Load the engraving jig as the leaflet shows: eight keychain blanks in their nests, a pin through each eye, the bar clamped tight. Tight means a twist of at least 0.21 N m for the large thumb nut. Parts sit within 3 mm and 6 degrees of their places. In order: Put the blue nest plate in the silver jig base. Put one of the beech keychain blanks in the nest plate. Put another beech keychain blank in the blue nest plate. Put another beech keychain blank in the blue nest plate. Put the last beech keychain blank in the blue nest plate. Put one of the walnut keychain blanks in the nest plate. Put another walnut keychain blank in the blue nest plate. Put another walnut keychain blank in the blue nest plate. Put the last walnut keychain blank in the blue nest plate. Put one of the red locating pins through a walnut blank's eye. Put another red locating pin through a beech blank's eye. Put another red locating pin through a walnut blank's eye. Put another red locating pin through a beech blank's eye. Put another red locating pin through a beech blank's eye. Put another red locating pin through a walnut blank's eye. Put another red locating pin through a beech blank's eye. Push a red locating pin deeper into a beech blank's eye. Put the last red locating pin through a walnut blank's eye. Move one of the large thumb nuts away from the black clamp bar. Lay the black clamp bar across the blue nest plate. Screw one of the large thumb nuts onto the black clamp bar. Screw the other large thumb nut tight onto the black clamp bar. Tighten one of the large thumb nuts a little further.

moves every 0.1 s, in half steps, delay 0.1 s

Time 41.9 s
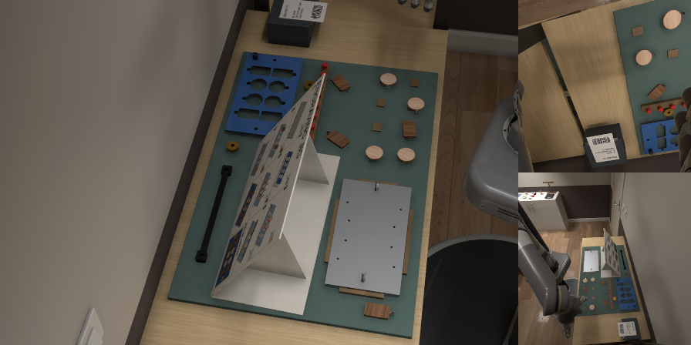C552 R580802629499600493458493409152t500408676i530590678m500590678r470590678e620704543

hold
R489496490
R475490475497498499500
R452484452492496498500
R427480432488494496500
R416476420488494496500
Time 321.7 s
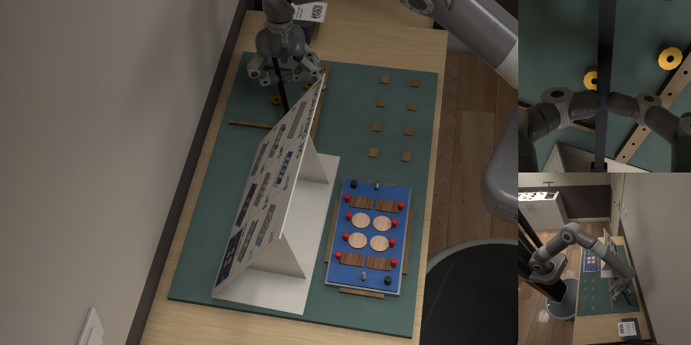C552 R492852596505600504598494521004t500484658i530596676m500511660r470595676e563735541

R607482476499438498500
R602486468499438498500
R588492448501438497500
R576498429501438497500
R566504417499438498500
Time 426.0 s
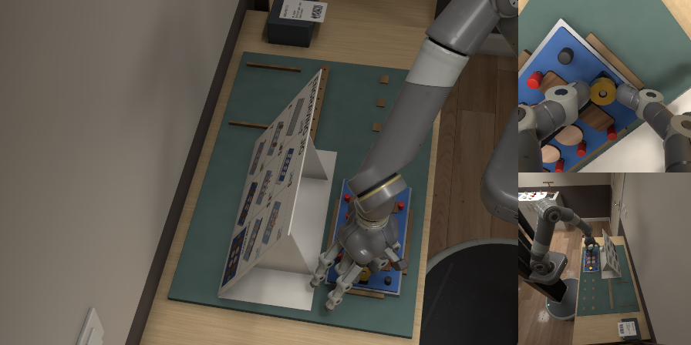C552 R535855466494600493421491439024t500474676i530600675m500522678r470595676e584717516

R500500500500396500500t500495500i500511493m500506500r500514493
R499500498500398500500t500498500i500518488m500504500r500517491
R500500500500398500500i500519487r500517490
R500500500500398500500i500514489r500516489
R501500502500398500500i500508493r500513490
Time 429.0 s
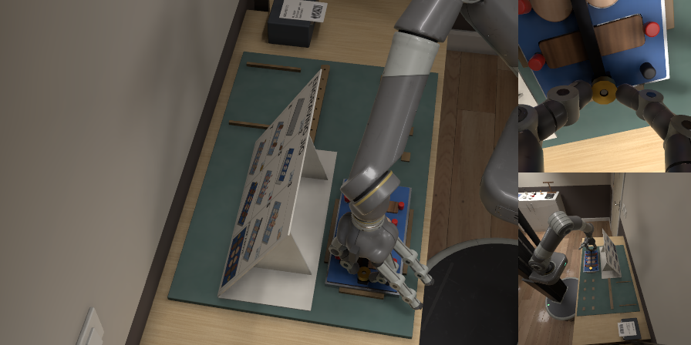C552 R533855466509600498590491456022t500476676i530621660m500521678r470622659e572726532

R500498500500602500500i500492506r500492506
R502498499500602500500i500492505r500492505
R502498499498602501500i500492505r500492505
R502498499498602501500i500492505r500492505
R501498497500602500500i500492505r500492505
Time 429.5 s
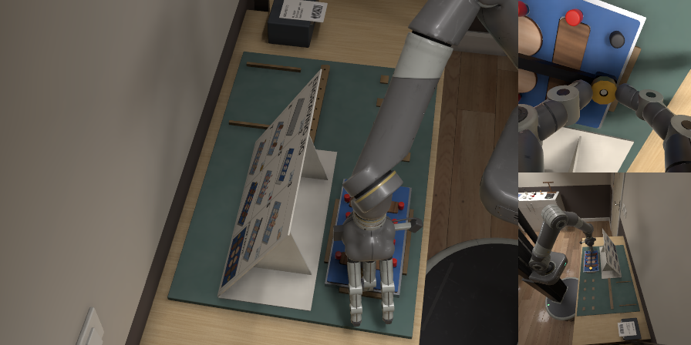C552 R534855467503600491511491401021t500476676i530609668m500521678r470609669e578720524

R501500497500602500500i500492504r500492505
R502498499500602500500i500493504r500494503
R502498499500596500500i500494503r500497501
R502498499500578500500
R502498499498554501500r500498501
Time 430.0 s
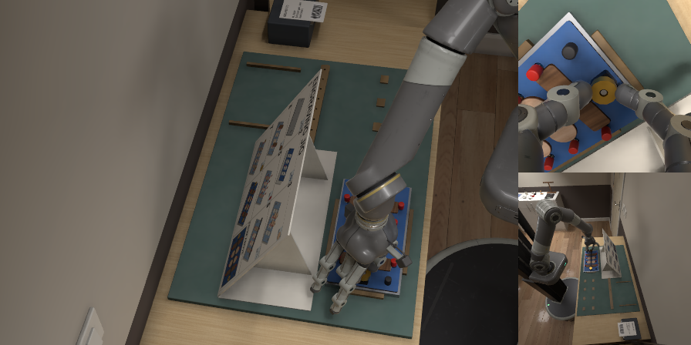C552 R535855467494600494418491444021t500476676i530597675m500520678r470597675e583717516

R502498499498526501500
hold
hold
R502498499500494500500t500506498m500492497r500499500
R502498499500486500500t500501500m500498500r500500499
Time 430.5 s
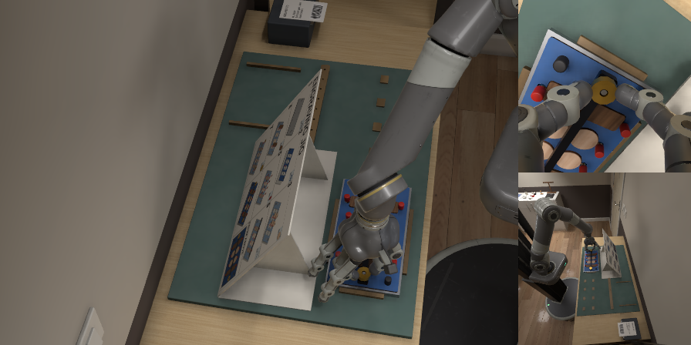C552 R535855466492600495406491466021t500476676i530595676m500521678r470596676e585716514

R501498497500458500500t500499500m500501500r500501500
R499500498500428500500t500497500m500502500
R498500501500410500500t500496500m500503500
R499500503500400500500t500495500i500504498m500505500r500503498
R500500500500398500500i500516491m500505500r500514492
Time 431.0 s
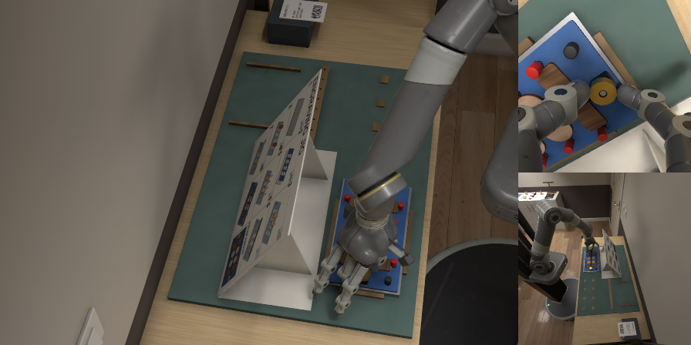C552 R535855467495600492434491426027t500473676i530595676m500523678r470597676e583717518

R500500500500398500500i500520488r500520487
R500500500500396500500i500516490r500519487
R500498500500396500500i500514490r500514489
R501500502500398500500i500510492r500509493
R500500500500398500500i500507494r500506496e469526538
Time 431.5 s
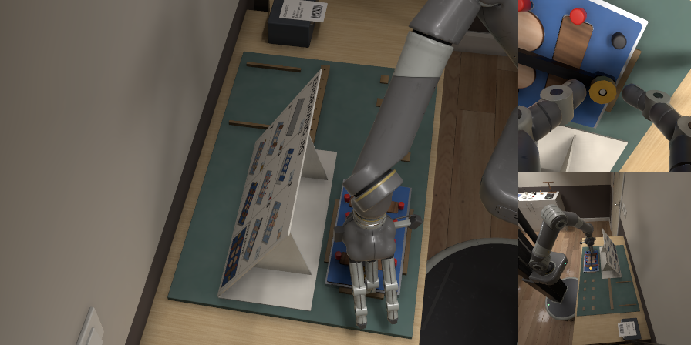C552 R534855467504600491528490404035t500469676i530617663m500528678r470618662e577721526

R500500500500398500500
R500502500500398500500i500502498r500501499
R502502499501396502500
R502500499500396500500r500502498e465540543
R501500502500400500500e445570571
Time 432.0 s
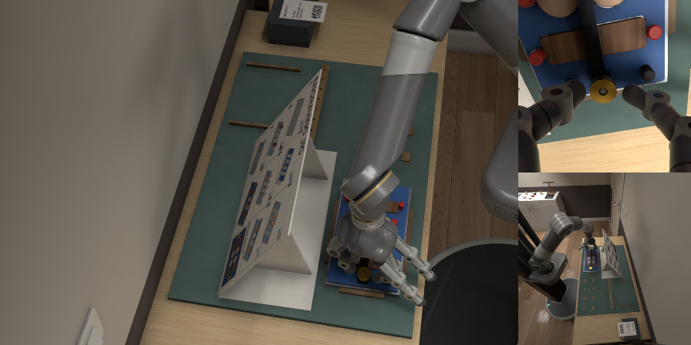C552 R533855466509600499596491473035t500469676i530624657m500528678r470622659e570727535

R498502504500416500500e452570563
R500502500500438500500
R502500496500464500500e491514508
hold
hold
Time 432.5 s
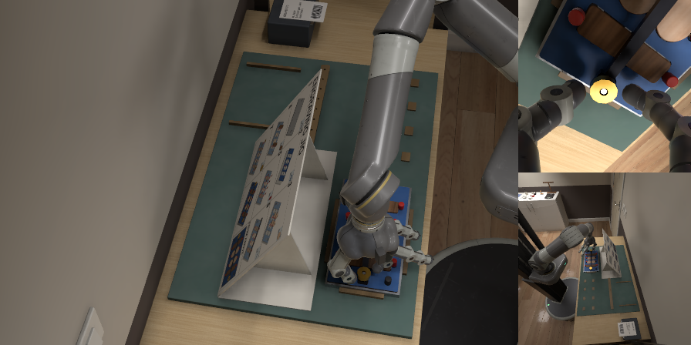C552 R533855465508600505591491541035t500469676i530624657m500528678r470622659e561740547

R500500500
Rt500504500m500497500r500502498
R500500500500502500500t500506500m500495500
R500500500500508500500t500506500m500495500
R500498500500534500500t500506500m500495500
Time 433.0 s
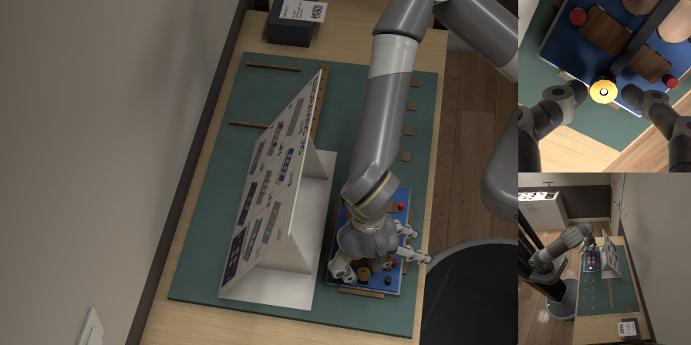C552 R533855465508600505591491541030t500472676i530624657m500526678r470622660e561740547

R500498500500564500500t500506500m500495500
R501500502500588500500t500501500m500499500e527458467
R501502502502602499500t500504498i500499501m500495498e552426428
R503502501502606499500t500507497i500495505m500490496r500499500e565420408
R500500500500604500500t500510496i500493506m500487495r500495504e564434413
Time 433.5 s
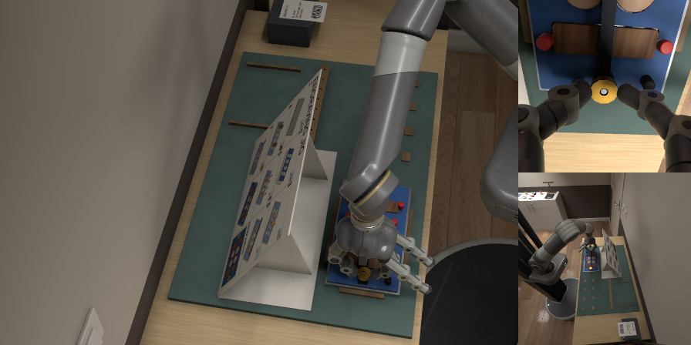C552 R533855466510600500597490477024t500475677i530624657m500522678r470621660e567731538

R501498502498604501500i500493506m500489496r500493506
R501498502500604500500i500492506r500494504
R500498500500602500500i500492506r500495503
R502498499500604500500i500492506r500496503
R502498499500604500500i500492505r500492505
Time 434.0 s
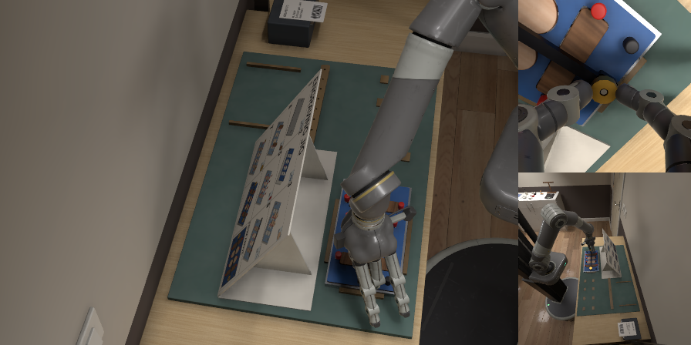C552 R533855467505600492532491406022t500476676i530614666m500521677r470610668e579720523

R502498499500602500500i500492505r500494504
R502498499500602500500r500498501
R502498499500602500500i500494503r500498501
R501498497500602500500
R501498497500588500500
